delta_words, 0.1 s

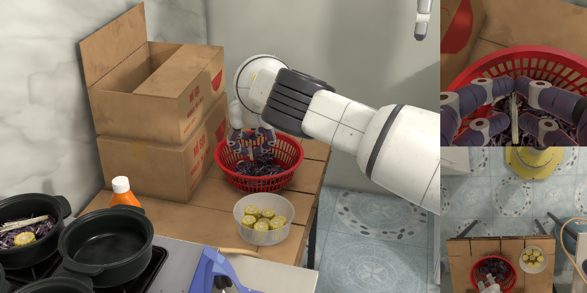R 477 399 1180, 0 100 0, -33 0 -94, 202, tips 29 -117 235, 29 116 235, -29 116 235, -29 -116 235. L 57 930 1509, -4 90 43, 100 5 0, 0, tips 30 12 234, 29 -11 234, -29 -18 234, -29 20 235. Camera 1039, -3 53 85, 100 5 0

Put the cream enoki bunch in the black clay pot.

L up 5 tipaway 0 open 1t500499500i500502499m500504498r500496499
